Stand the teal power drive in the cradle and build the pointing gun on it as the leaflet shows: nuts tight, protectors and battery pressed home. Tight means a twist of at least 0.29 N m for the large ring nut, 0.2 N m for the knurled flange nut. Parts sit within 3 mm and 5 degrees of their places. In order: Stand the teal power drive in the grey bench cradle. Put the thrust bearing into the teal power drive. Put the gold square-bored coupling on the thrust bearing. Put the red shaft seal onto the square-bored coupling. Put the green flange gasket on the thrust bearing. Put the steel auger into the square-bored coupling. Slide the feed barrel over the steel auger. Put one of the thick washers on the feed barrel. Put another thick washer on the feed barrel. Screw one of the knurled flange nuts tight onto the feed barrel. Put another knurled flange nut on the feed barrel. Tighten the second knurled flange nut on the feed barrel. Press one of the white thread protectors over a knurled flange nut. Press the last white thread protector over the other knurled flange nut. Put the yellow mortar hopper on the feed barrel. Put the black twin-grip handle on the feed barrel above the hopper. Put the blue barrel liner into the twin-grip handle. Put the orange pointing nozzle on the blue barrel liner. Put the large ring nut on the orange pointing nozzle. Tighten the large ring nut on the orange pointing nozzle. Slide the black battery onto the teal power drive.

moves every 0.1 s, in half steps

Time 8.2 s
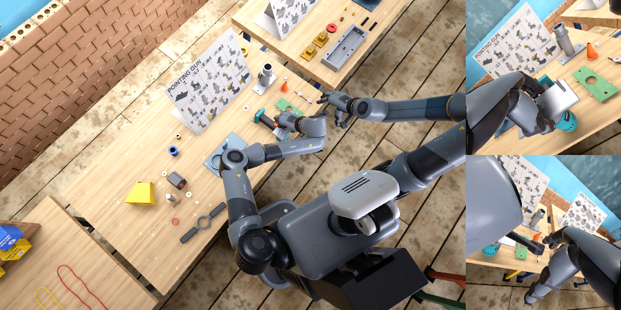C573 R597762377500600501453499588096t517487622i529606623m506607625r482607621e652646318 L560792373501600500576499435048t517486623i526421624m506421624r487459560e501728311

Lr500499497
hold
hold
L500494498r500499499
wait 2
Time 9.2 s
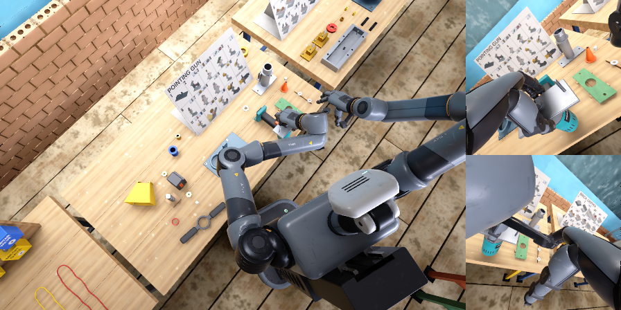C573 R597762377500600500453500588096t517487622i529606623m506607625r482607621e652646318 L560784373502600498574497432048t516486623i527421625m506421625r486458557e499726311

L488420494504518502500e464462504
L476444488504524502500e450466496
L456468482502530502500e430476482
L442478476502532502500e416478470
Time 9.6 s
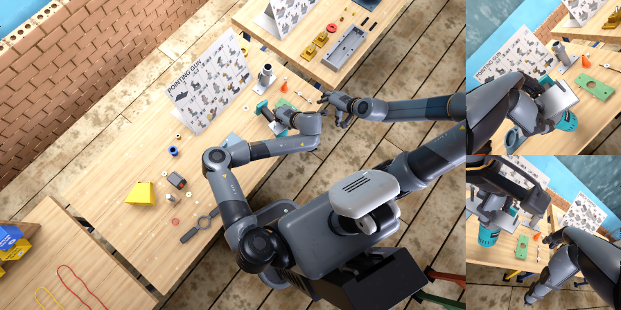C573 R598762377500600500453500588096t517487622i529606623m506607625r482607621e652646318 L553774370502600499559498419048t516486623i526421625m506421625r486458557e488720309

L434486472502534502500e412478460
R498498496 L434486470502536502500e412476452
L434484468502536502500e418474446
L436484468504536502500e420472438
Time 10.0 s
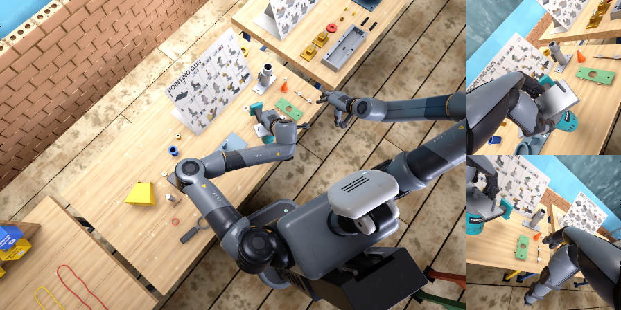C573 R597762377500600500452500588096t517487622i529606623m506607625r482607621e652646318 L539773364502600498535498406048t516486623i527421625m506421625r486458557e469715298

R502498498 L436484470504536502500e428470434
L436484470502536502500e434472428
L436484472502536500500e440466424
L436484472504536500500e448464422
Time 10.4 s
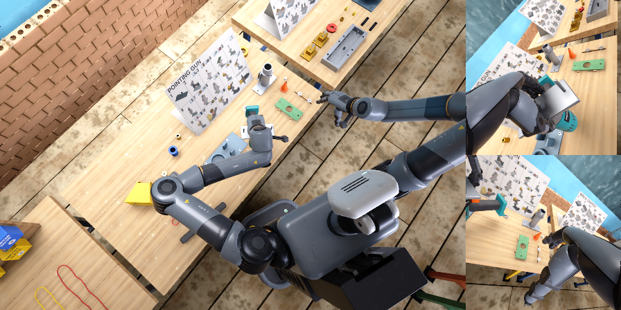C573 R597762377500600500452500588096t517487622i529606623m506607625r482607621e652646318 L524772358501600498507498400048t516486623i527421625m506421625r486458557e454709282

L436484470504536500500e456464420
L434482470504536500500t506460488m500522493r500499500e462460420
L434484472502536500500e470452420
L436484472502536500500e480450426
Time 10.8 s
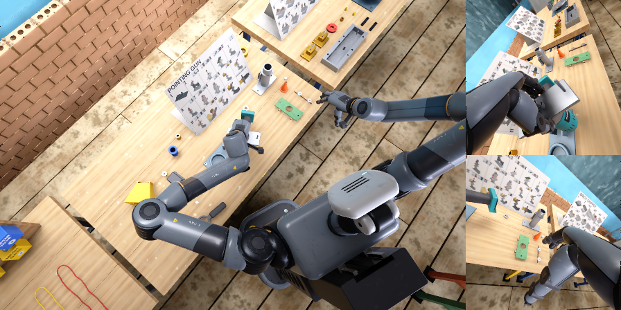C573 R597762377500600500452500588096t517487622i529606623m506607625r482607621e652646318 L510771351500600498479498402048t517486624i527421625m506422625r486457557e446700265

L436484472502534500500
L434486470502536498500
L434484470502536498500
L436484472504534500500
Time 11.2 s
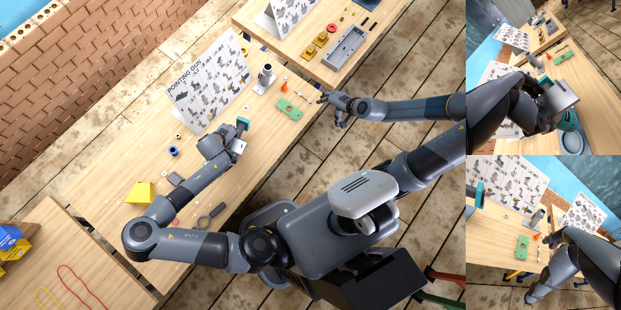C573 R597762377500600500453500588096t517487622i529606623m506607625r482607621e652646318 L496769345500600498454498411048t517486624i527421625m506422625r486457557e444690252

L440484476504532500500
L448488478502528498500
L462500482502522498500
L474516486502516498500e500504496
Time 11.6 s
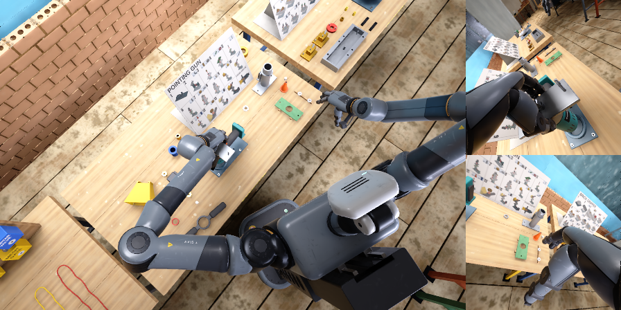C573 R597762377500600500453500588096t517487622i529606623m506607625r482607621e652646318 L485770341500600499437499422048t517486624i526421625m506422625r486457557e444685246

L486536492e500510512
L498548498502502498500
L502540498
L502524498
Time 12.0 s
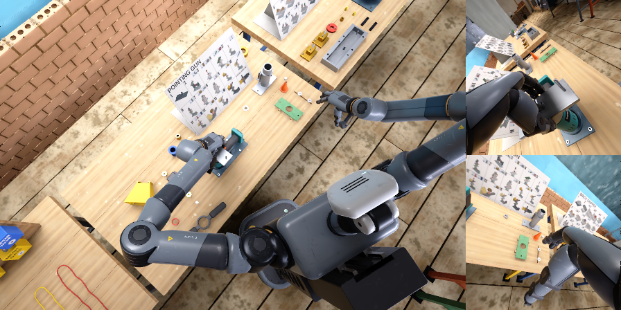C573 R597762377500600500453500588096t517487622i529606623m506607625r482607621e652646318 L484781340500600498436498423048t517486624i527421625m506422625r486457557e444689249

L502504498
L504494498
hold
L504490498504502498500
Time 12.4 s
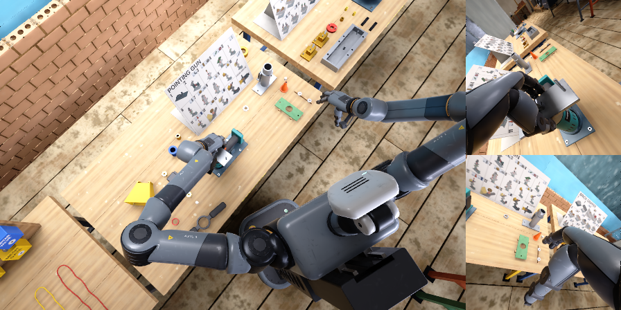C573 R597762377500600501453499588096t517487622i529606623m506607625r482607621e652646318 L484782340500600498436499424048t517486624i527421625m506422625r486457557e444689250

hold
L502490498
hold
L502490498504500496500
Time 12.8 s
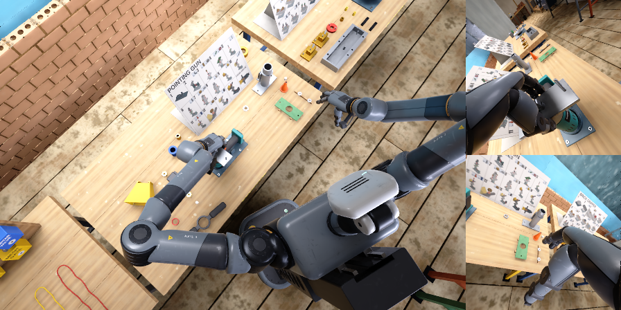C573 R597762377500600500453500588096t517487622i529606623m506607625r482607621e652646318 L484782340500600499435499424048t517486624i527421625m506422625r486457557e444690249

hold
L504488500506500496500
L504488500508500496500
L504490500
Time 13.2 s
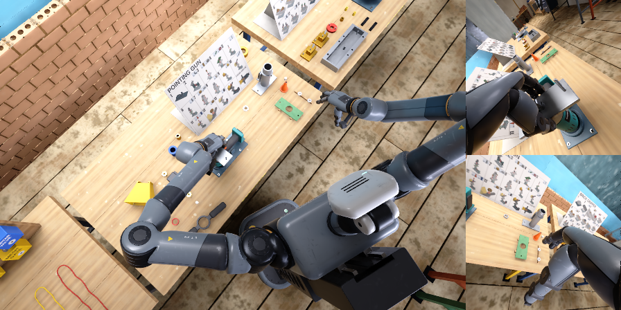C573 R597762377500600500453500588096t517487622i529606623m506607625r482607621e652646318 L484782341501600501435502424048t517486624i527421625m506422625r486457557e444690249

hold
hold
hold
hold
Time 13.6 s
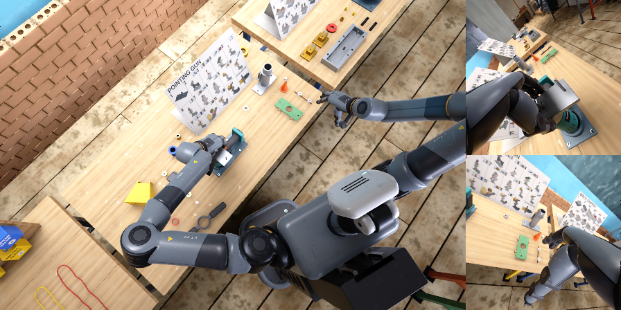C573 R597762377500600500453500588096t517487622i529606623m506607625r482607621e652646318 L484782341501600501435502424048t517486624i527421625m506422625r486457557e444690249

hold
L506490498
hold
hold
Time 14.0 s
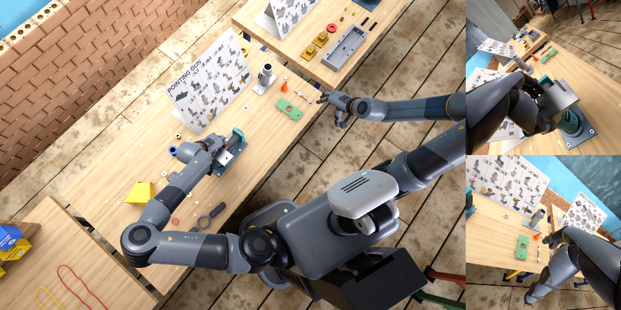C573 R597762377500600500453500588096t517487622i529606623m506607625r482607621e652646318 L485782341501600501435502424048t517486624i526421625m506422625r486457557e444690249

hold
L502492498
L502498498
L504502498
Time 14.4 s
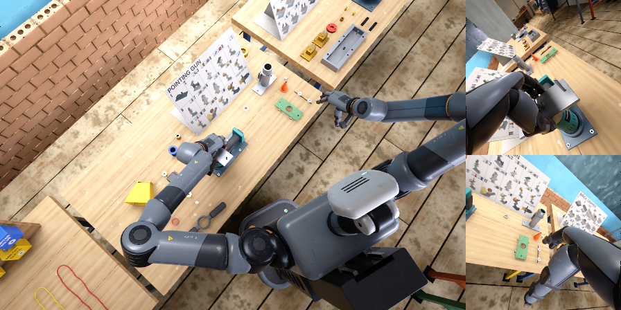C573 R597762377500600500453500588096t517487622i529606623m506607625r482607621e652646318 L485783341501600501435502424048t517486624i527421625m506422625r486457557e444690249

L504502498
L502500498
L502500498
L502500498
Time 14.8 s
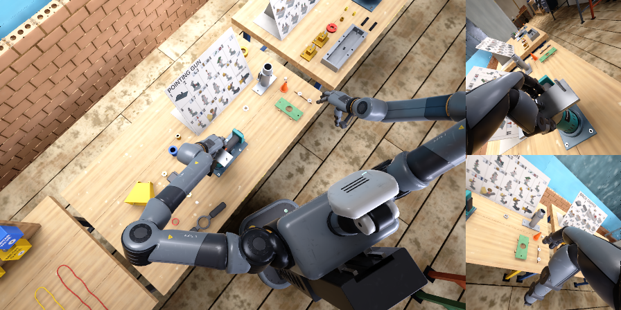C573 R597762377500600500453500588096t517487622i529606623m506607625r482607621e652646318 L485785341501600501435502424048t517486624i527421625m506422625r486457557e443691250

L504500498
L504500498
L502500498
L502500498
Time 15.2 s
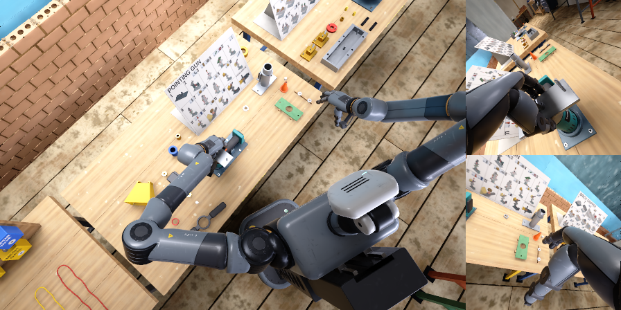C573 R597762377500600500453500588096t517487622i529606623m506607625r482607621e652646318 L485787341501600501435502424048t517486624i527421625m506422625r486457557e443692250

L502500498
L502500498
L504500498
L504500498
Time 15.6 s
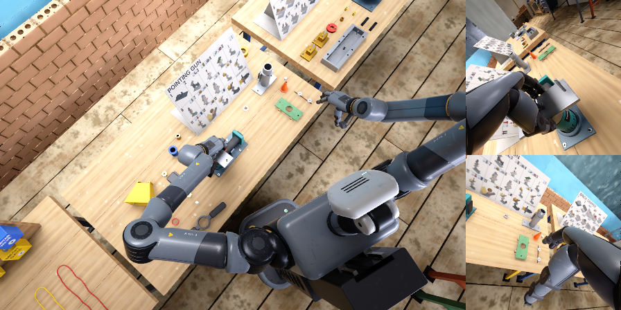C573 R597762377500600500453500588096t517487622i529606623m506607625r482607621e652646318 L485789341502600501435502424048t517486624i527421625m506422625r486457557e443693251

L502500498
L502498498t503460488m500522492
hold
hold
